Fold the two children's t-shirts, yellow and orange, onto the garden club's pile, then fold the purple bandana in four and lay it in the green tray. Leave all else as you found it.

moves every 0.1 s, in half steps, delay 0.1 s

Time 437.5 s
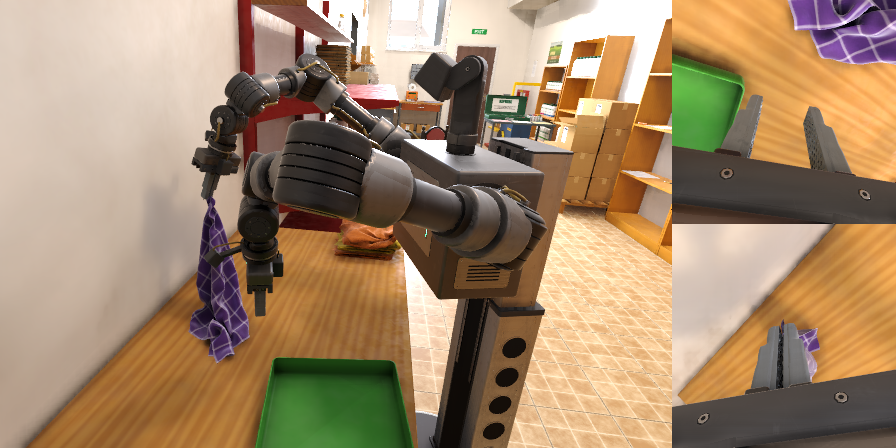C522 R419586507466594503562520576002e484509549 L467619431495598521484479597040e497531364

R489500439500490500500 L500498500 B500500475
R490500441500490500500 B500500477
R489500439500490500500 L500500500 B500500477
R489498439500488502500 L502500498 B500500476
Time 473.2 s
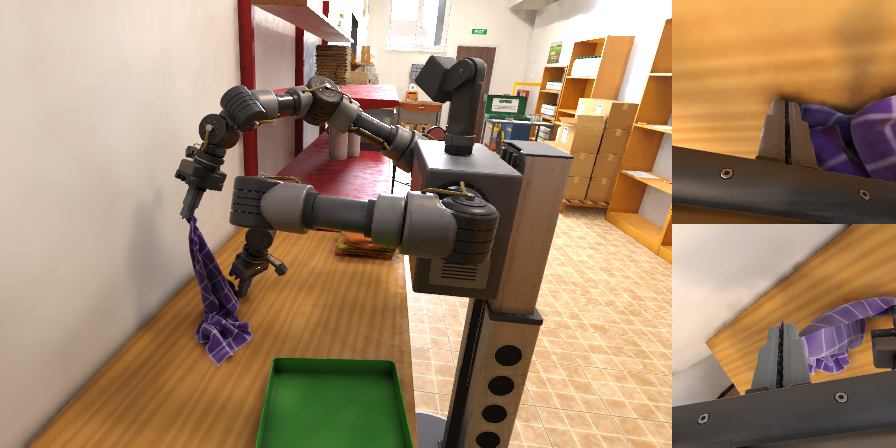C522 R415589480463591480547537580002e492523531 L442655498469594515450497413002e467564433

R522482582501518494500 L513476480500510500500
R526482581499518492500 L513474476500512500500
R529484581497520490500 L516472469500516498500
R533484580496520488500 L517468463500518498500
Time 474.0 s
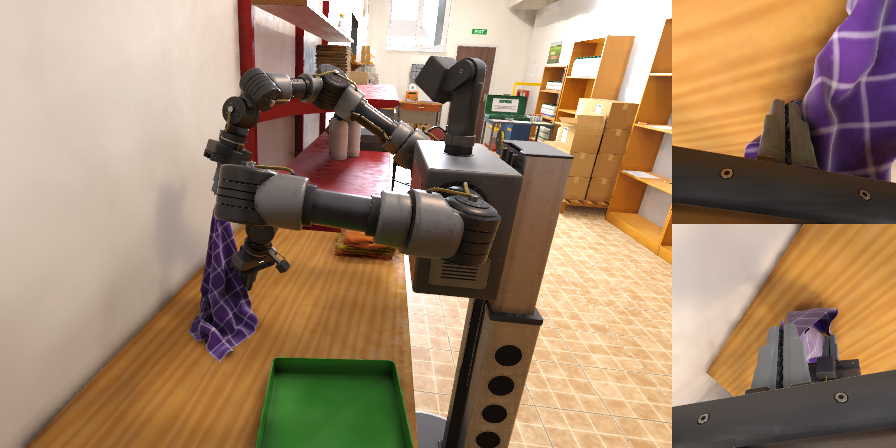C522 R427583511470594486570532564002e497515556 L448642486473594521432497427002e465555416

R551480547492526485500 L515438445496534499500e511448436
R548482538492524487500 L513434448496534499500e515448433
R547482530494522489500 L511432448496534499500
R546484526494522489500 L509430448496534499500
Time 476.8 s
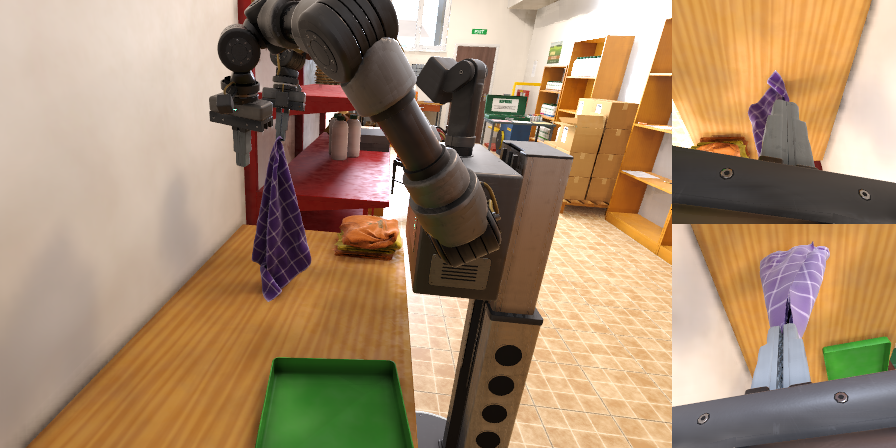C522 R466550527492599487600508495002e528490568 L456550451495598518406490532000e504491392

hold
hold
hold
hold
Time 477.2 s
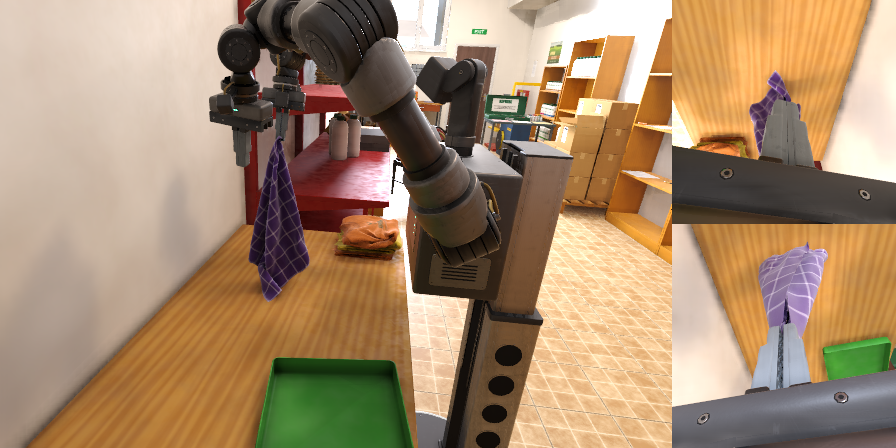C522 R466550527492599487600508495002e528490568 L456550451495598518406490532000e504491392

hold
hold
hold
hold
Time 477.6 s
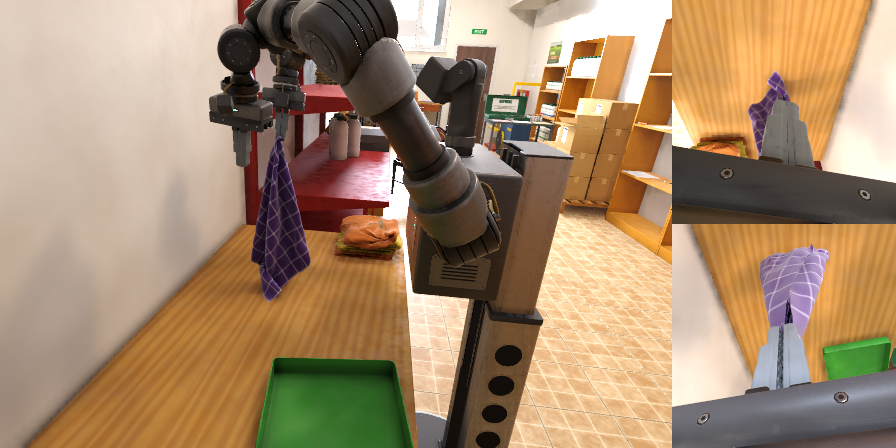C522 R466550527492599487600508495002e528490568 L456550451495598518406490532000e504491392

hold
hold
hold
hold
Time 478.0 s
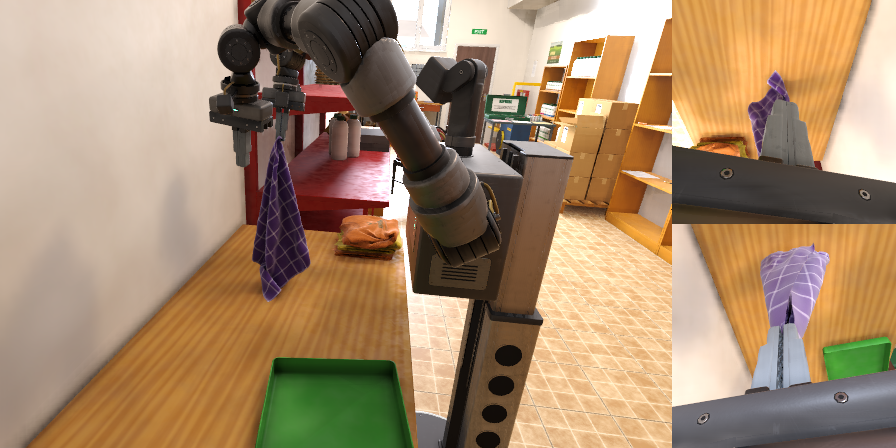C522 R466550527492599487600508495002e528490568 L456550451495598518406490532000e504491392

hold
hold
hold
hold
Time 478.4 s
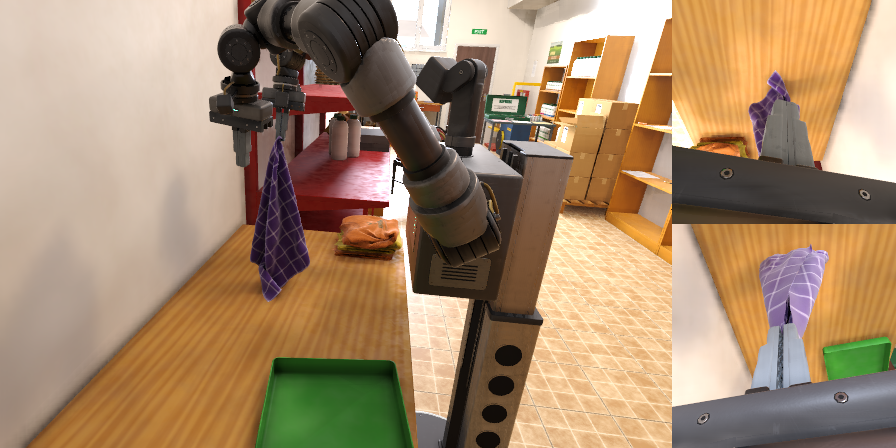C522 R466550527492599487600508495002e528490568 L456550451495598518406490532000e504491392

hold
hold
hold
hold
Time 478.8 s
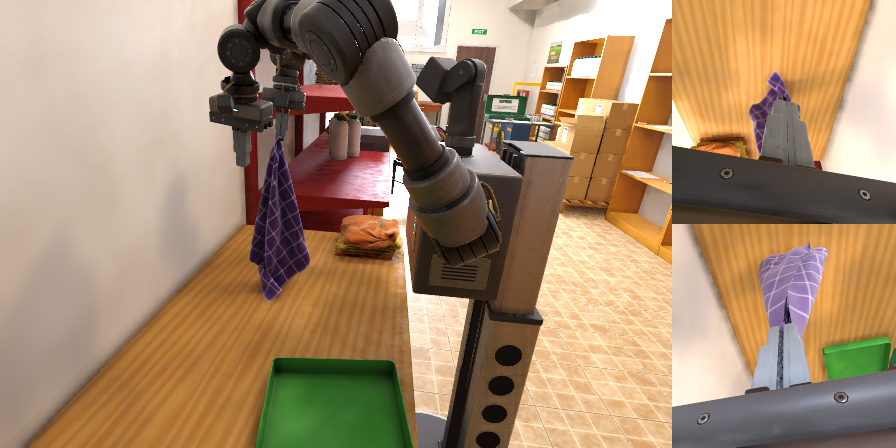C522 R466550527492599487600508495002e528490568 L456550451495598518406490532000e504491392

hold
hold
hold
hold
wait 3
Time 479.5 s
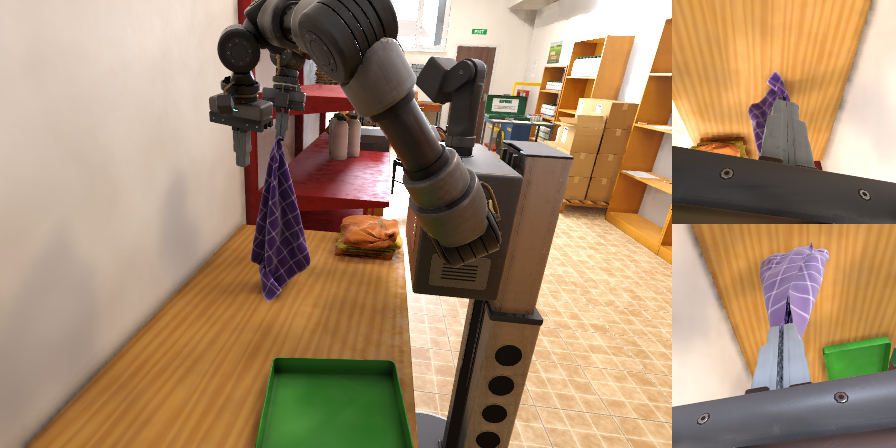C522 R466550527492599487600508495002e528490568 L456550451495598518406490532000e504491392

hold
hold
hold
R498496498 L502504500500502502500
R497494496 L506512499501506504500
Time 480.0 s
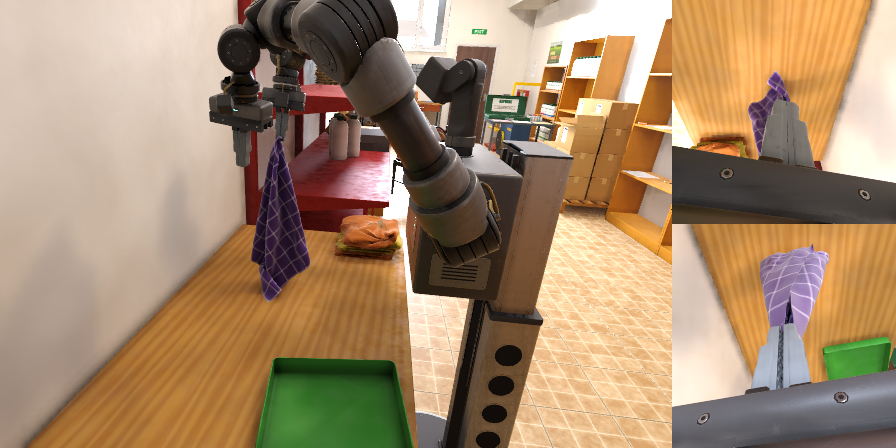C522 R466550527492599487600508495002e528490568 L456550451495598518406490532000e504491392

R495488493498500502500 L510520499501510508500
R492482489 L514528498500514512509
R488476486 L516536498498520516500
R486472484500502502500 L518542499499524518500
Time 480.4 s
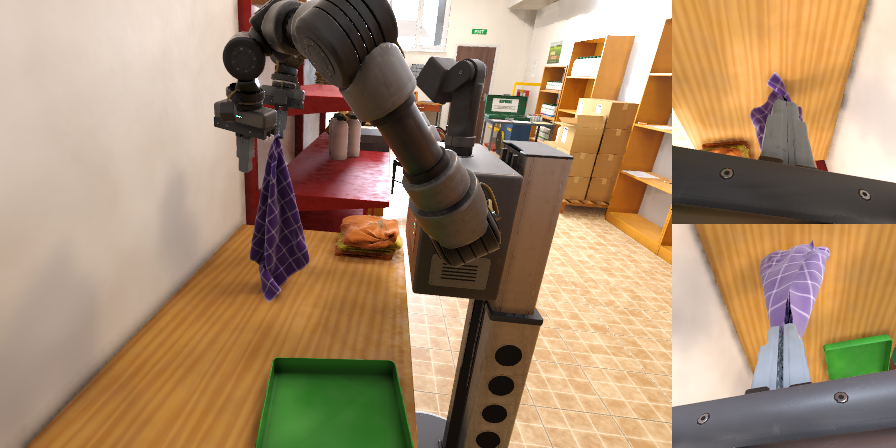C522 R465548526491599487600509495002e528489567 L458554451492598518409485538000e504493388

R483472480501500504500 L518546501499526518500
R481472478499500504500 L521548505497526521507
R481474478499500504500 L519546505497526521500
R481476480499502504500 L517546506495526521500
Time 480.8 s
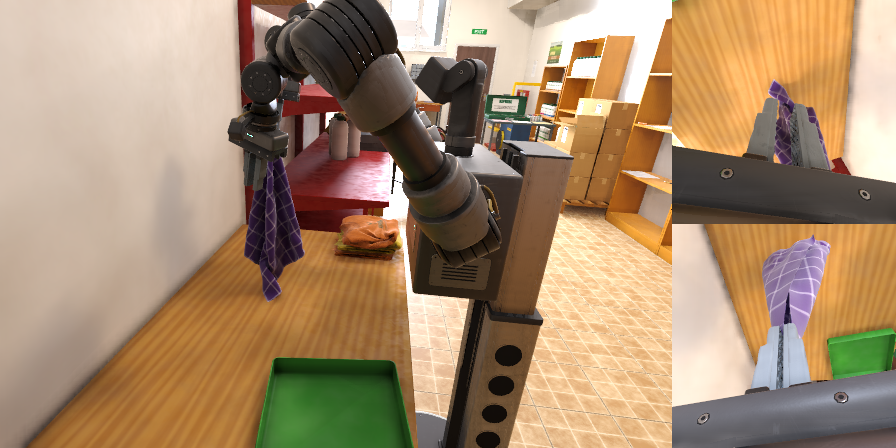C522 R462542522489598487599510495002e527487560 L462563451482597519419475553015e503496382

R481478478499500504500 L513544504495526521500e499504492
R479478477499500506500 L513546504493526521507
R478480475 L511544507493524521500
R478484475499500504500 L509544509491524521500
